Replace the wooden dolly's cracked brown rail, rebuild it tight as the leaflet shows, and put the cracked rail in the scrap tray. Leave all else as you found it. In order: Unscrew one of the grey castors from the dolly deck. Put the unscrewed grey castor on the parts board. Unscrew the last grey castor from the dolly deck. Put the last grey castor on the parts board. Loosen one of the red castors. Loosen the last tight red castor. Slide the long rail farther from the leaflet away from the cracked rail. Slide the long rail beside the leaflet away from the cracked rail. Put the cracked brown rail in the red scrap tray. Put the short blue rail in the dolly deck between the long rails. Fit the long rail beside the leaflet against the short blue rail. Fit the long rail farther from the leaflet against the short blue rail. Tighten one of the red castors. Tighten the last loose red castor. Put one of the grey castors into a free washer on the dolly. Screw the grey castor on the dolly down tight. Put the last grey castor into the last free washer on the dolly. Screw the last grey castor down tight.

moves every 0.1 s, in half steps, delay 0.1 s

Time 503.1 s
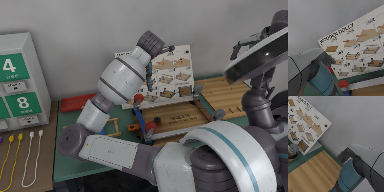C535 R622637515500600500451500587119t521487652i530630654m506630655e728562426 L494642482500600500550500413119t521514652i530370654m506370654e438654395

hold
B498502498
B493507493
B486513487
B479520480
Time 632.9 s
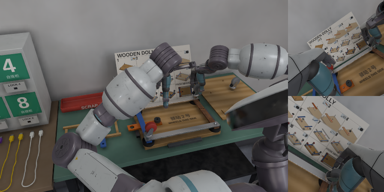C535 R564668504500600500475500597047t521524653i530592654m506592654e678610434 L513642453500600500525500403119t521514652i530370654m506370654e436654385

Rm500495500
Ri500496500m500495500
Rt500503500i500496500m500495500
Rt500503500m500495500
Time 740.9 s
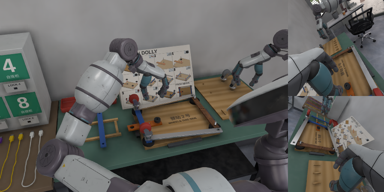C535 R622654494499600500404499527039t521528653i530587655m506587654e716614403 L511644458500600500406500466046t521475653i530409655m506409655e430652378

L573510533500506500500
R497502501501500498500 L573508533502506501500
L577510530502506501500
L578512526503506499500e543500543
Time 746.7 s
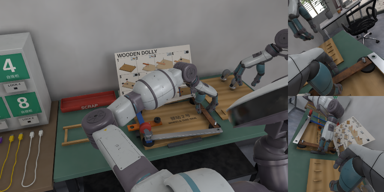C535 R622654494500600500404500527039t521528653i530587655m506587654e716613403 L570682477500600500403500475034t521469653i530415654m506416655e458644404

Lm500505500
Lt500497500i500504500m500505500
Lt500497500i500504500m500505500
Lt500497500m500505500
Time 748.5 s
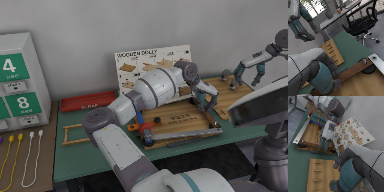C535 R623655494500600500404500527039t521528653i530587655m506587654e716613403 L570681477500600500403500475009t522456651i530427653m506426653e458643404

L499486497
L499482497
L499482497t502479492i499515495m500509497
L498486499
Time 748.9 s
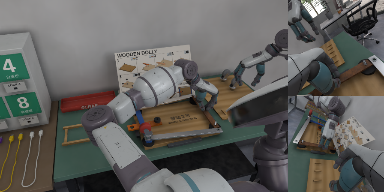C535 R622654494500600500404500527039t521528653i530587655m506587654e716613403 L570678477500600500403500475002t522453651i530436650m506426654e457641404

L502486501t502482493
L502486501
L502486501m501510496
L502486501
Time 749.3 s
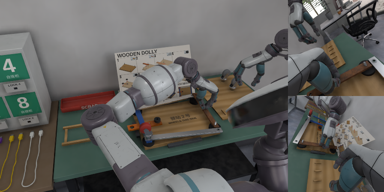C535 R622654494500600500404500527039t521528653i530587655m506587654e716613403 L570676477500600500403500475000t522452650i529437650m505425655e458640404

L500484500
L499480502
L497480501t502483494i500508498m500507498
L500480500i500509497
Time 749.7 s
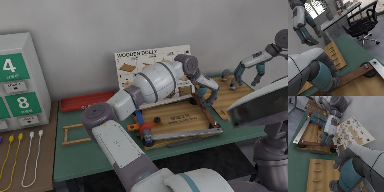C535 R622654494500600500404500527039t521528653i530587655m506587654e716613403 L570672477500600500403500475000t522448649i529435651m506435651e458638405

L501484498t500507504i501493504m500496504
Lt500504504i501497503m500498504
L500498500t500502503m500500503
Lt500498501i500504500
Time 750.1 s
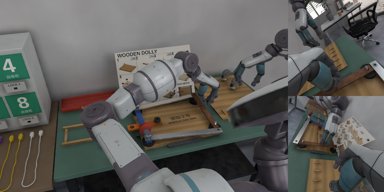C535 R622654494500600500404500527039t521528653i530587655m506587654e716613403 L570670477500600500403500475000t521452653i530431655m506433655e458637405

Lt501495499m500502499
L500502494502500501500t500499499i500500499m500498499
L503506482504500501500t500510500i500489501m500488500
L505508470506498502500t500520501i500483501m500478501
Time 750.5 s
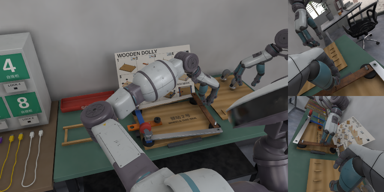C535 R622654494500600500404500527039t521528653i530587655m506587654e716613403 L570670475500600501403500475000t521451653i530431654m506433654e457637404

L506510466508498502500t500523500i500480500m500483500e481496488
L508510469508498502500i500485499m500485500
L508510469508500502500
L508508469506500500500t500503500
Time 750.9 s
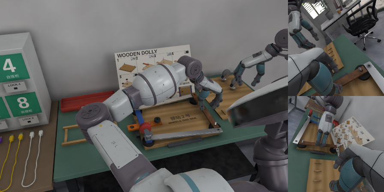C535 R622654494500600500404500527039t521528653i530587655m506587654e716613403 L571672470498600506404500473040t521472653i530412654m506413654e454637403

L508508469506498500500
L508510469506498502500
L508508469508498502500
L505510476
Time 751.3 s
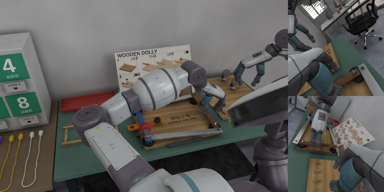C535 R622654494500600500404500527039t521528653i530587655m506587654e716613403 L573674464497599510404500472044t521474653i530409654m506410654e451638401

L504516489502500501500
L500522500e501504498
L501524504
L499522504
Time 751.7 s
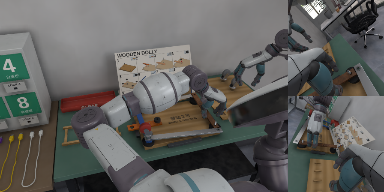C535 R622654494500600500404500527039t521528653i530587655m506587654e716613403 L573677462496599512404500472044t521474653i530409654m506410654e450639400

L500524500
L497518501
hold
hold
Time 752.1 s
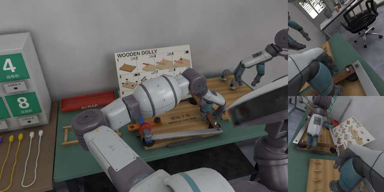C535 R622654494500600500404500527039t521528653i530587655m506587654e716613403 L573681462497599512404500472044t521474653i530409654m506410654e450641399

hold
Lt500497500m500502500
Lt500494500i500504500m500505500
hold
Lt500495500m500505500
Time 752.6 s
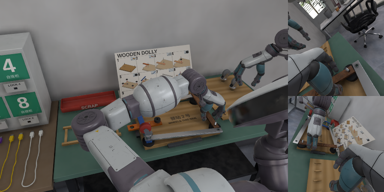C535 R622654494500600500404500527039t521528653i530587655m506587654e716613403 L573681462497599512404500472038t521471653i530411654m506413654e450641399

Lt500496500i500504500m500505500
Lt500496500m500505500
Lt500496500i500503500m500505500
Lt500496500i500503500m500505500
